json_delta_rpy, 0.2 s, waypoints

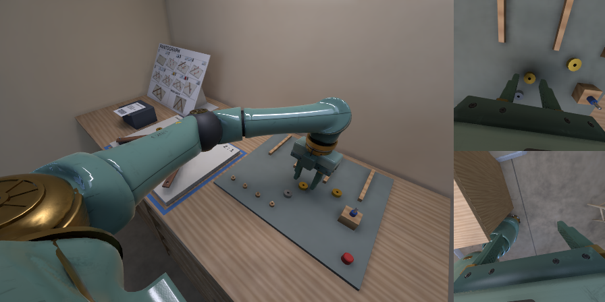R 381 -469 1098, 0 0 -100, 0 -100 0, 110. L 588 145 894, 0 0 -100, -8 -100 0, 42. Base. Camera 160 59 1309, 56 53 -63, 69 -73 0

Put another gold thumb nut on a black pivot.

{"right": {"position": {"x": -0.3, "y": 0.1, "z": 0.2}}, "left": {"position": {"x": -0.2, "y": -0.2, "z": -17.4}, "rotation": {"roll": 0.0, "pitch": -0.1, "yaw": -0.6}}}
